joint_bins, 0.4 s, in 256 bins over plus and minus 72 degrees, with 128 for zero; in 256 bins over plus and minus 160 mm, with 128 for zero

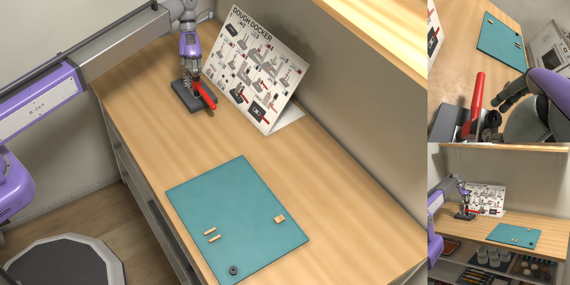R joints -1 92 331 -32 -113 119, 808 -80 162, 0 0 -100, -58 -81 0, 33, tips 15 24 122, 24 71 123, 7 72 123, -9 32 78, -18 32 70. Torso joints 708. Base. Camera 29 -940 1172, 45 44 -78, 70 -71 0

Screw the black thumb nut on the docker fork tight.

127 128 110 123 140 109 91 128 128 128 128 128 128 128 128 128 128 128 128 128 128 128 128 128 128 128
